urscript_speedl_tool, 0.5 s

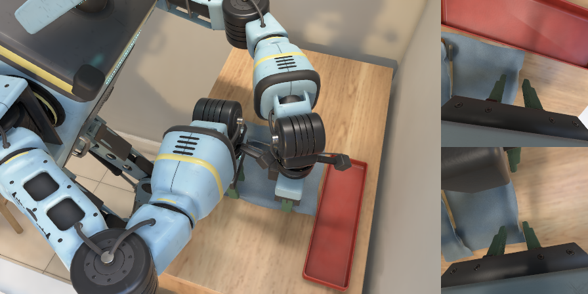R 28 734 462, 18 98 -2, -28 3 -96, 35. L 135 735 431, 4 100 2, -28 3 -96, 35. Base. Camera 771, -1 79 61, 100 1 0

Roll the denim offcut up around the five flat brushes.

speedl(in_tool([-0.009, 0.008, 0.037, 0.00, -0.01, 0.00]), a=5) # right
rq_move(175) # right
speedl(in_tool([-0.001, 0.000, 0.037, 0.00, 0.00, 0.00]), a=5) # left
rq_move(175) # left
set_base([0.000, 0.000, 0.000])
